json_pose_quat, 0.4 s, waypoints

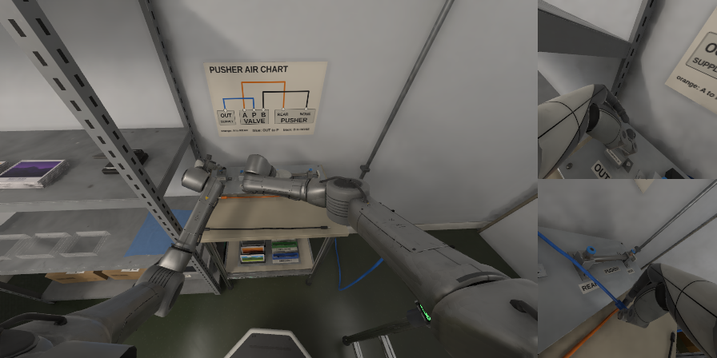R 707 -37 43, -8 -17 -98, 53 -84 11, 1, tips 16 36 135, 17 61 136, 7 48 72, -11 44 64. L 788 288 117, 69 -45 -56, -53 -85 2, 5, tips 17 -35 122, 19 -66 124, 7 -47 80, -11 -44 71. Base. Head 3 44. Camera 139 6 670, 71 4 -70, 5 -100 0
{"right": {"position": [0.707, -0.037, 0.043], "rotation": [0.073, 0.958, 0.272, -0.060], "gripper": 0.001, "thumb": [0.016, 0.036, 0.135], "index": [0.017, 0.061, 0.136], "middle": [0.007, 0.048, 0.072], "ring": [-0.011, 0.044, 0.064]}, "left": {"position": [0.788, 0.288, 0.117], "rotation": [0.139, 0.851, -0.241, 0.447], "gripper": 0.005, "thumb": [0.017, -0.035, 0.122], "index": [0.019, -0.066, 0.124], "middle": [0.007, -0.047, 0.080], "ring": [-0.011, -0.044, 0.071]}, "base": [0.000, 0.000, 0.000], "head": [0.054, 0.769]}

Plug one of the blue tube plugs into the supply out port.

{"right": {"position": [0.703, -0.042, 0.065], "rotation": [0.077, 0.944, 0.315, -0.064], "gripper": 0.000, "thumb": [0.017, 0.047, 0.133], "index": [0.018, 0.052, 0.134]}, "left": {"position": [0.788, 0.288, 0.118], "index": [0.019, -0.065, 0.124]}}
